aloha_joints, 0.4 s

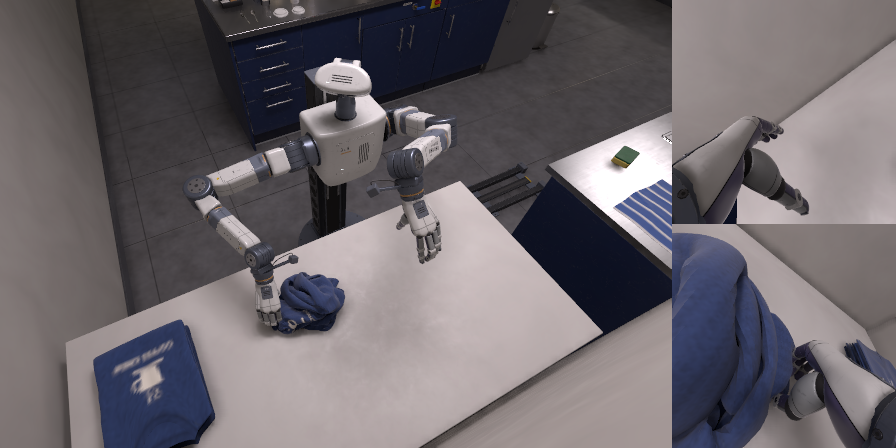R joints -48 85 41 114 58 -56 45, 479 -486 22, 1 0 -100, 96 -26 1, 28, tips 16 32 121, 21 74 125, 4 76 124, -12 77 122, -28 79 109. L joints 121 -6 -85 51 -99 91 -123, 616 -103 363, 0 0 -100, -100 0 0, 96, tips 15 12 123, 21 -106 124, 4 -106 125, -13 -107 122, -28 -104 102. Torso joints 569. Base. Camera 997 -526 1183, -52 27 -81, 46 89 0
[2.105, -0.109, -1.481, 0.885, -1.721, 1.580, -2.153, 1.00, 0.015, 0.012, 0.123, 0.021, -0.106, 0.124, 0.004, -0.106, 0.125, -0.013, -0.107, 0.122, -0.028, -0.104, 0.102, -0.836, 1.482, 0.712, 1.984, 1.019, -0.972, 0.781, 0.29, 0.016, 0.032, 0.121, 0.021, 0.074, 0.125, 0.004, 0.076, 0.124, -0.012, 0.077, 0.122, -0.028, 0.079, 0.109, 0.569, 0.000, 0.000, 0.000]

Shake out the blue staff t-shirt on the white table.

[2.105, -0.112, -1.481, 0.880, -1.721, 1.579, -2.155, 1.00, 0.015, 0.012, 0.123, 0.021, -0.106, 0.124, 0.004, -0.106, 0.125, -0.013, -0.107, 0.122, -0.028, -0.104, 0.102, -0.838, 1.486, 0.707, 1.977, 1.025, -0.968, 0.777, 0.40, 0.015, 0.019, 0.124, 0.021, 0.076, 0.126, 0.004, 0.076, 0.126, -0.012, 0.076, 0.122, -0.028, 0.078, 0.109, 0.569, 0.000, 0.000, 0.000]
